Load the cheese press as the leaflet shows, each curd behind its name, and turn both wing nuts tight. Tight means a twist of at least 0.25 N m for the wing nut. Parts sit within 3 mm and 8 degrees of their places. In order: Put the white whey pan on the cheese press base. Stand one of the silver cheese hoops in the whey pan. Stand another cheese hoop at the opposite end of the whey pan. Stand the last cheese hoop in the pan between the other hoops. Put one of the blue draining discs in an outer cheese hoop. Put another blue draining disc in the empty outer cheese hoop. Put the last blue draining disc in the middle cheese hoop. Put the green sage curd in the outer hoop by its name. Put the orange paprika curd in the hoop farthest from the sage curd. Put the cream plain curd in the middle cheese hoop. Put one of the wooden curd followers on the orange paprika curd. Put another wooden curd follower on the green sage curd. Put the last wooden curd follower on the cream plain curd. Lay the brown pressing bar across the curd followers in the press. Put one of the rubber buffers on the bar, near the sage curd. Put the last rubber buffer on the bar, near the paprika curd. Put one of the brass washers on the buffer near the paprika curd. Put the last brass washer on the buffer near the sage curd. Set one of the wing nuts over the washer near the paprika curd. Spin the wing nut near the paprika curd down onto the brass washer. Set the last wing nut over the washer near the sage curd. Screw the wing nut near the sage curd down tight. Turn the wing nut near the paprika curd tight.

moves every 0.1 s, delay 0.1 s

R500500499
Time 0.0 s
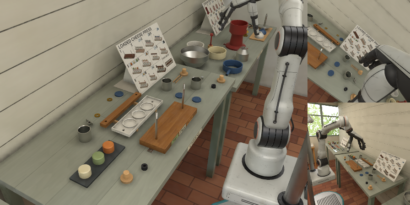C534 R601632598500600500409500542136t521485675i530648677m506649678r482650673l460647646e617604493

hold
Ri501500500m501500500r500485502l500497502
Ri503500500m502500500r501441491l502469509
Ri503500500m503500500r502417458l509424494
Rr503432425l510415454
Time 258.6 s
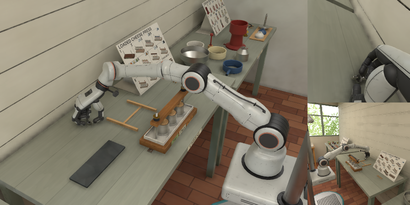C534 R422734548498600499406498466019t524538654i524595656m509562606r486557594l470555585e544653518

Rt500505500i500495500
hold
Ri501495500
Ri501495500
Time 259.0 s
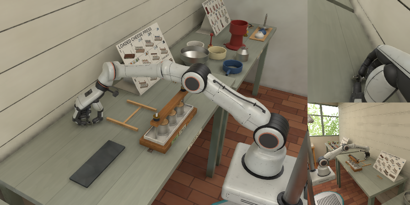C534 R422734548498600499406498466013t524543654i524591656m509562606r486557594l470555585e544653518

Rt500501500i500495500
Rt500502500i500495500
Rt500503500i500495500
Rt501504500i501495500
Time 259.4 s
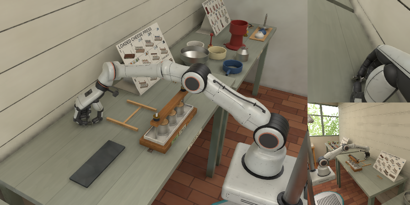C534 R422734548498600499406498466008t524544654i525585657m509562606r486557594l470555585e544653518

Rt501500500i500499500
Rt501502499i501497498m500500498r500500499l500500499
Rt501505498i501495497m500499495r500500496l500500496
Rt500507497i501493496l501500496
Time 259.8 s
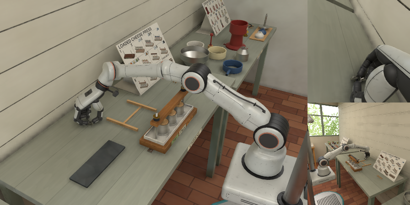C534 R422734548498600499406498466006t525545655i526583657m509562604r486557593l470555584e544653518

Ri501494497m500500495r500500496l501501496
Rt500508497i501493497m500500495r500500496l501501496
Rr500500496
Rm500500496r500501496l500501497
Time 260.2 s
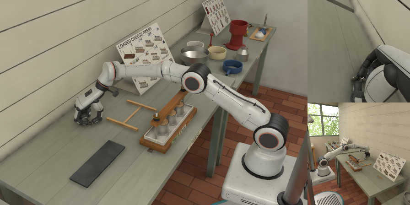C534 R422734548498600499406498466004t524546654i526583656m509561597r486557587l470556578e544653518

Rm500500496r500501496l500501497
hold
R502492500m500501496r499501496l500501497
R503479499
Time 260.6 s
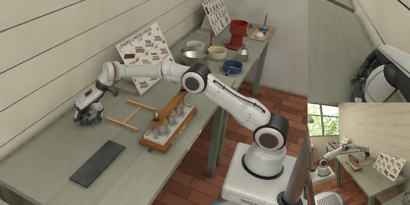C534 R422733548498600499406498466004t524546654i526583656m509561593r487558583l470557575e544653518

R509466496
R518458493500501500500m500502498r500502498l500501499
R524454491
R526452489500501500500
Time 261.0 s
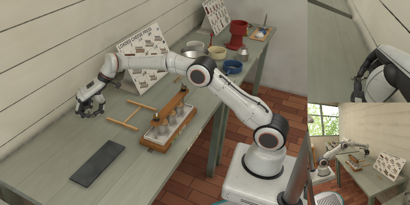C534 R427719546498600499406497467005t524546654i526583656m509563590r486559580l469559573e548644516

R526453489500501499500r499502499
R526452489500501499500
R528453488499501499500
R532456487499501499500
